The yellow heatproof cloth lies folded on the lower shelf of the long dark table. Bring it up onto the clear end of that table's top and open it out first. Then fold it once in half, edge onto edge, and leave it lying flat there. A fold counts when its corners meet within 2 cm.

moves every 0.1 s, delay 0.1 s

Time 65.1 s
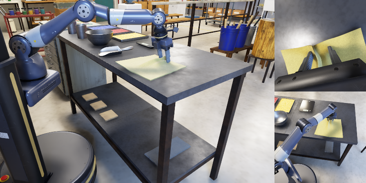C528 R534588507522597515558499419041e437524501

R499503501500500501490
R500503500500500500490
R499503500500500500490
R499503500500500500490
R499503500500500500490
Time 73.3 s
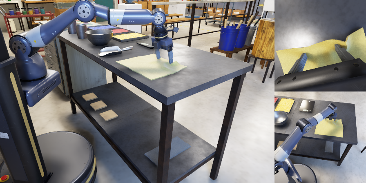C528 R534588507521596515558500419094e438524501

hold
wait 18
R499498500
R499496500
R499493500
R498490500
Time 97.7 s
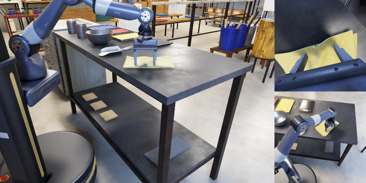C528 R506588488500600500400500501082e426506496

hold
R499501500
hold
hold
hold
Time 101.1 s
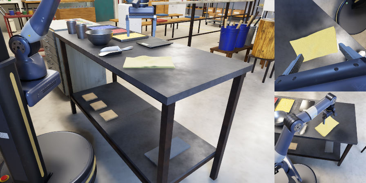C528 R501553491500600500400500501110e417497498

done
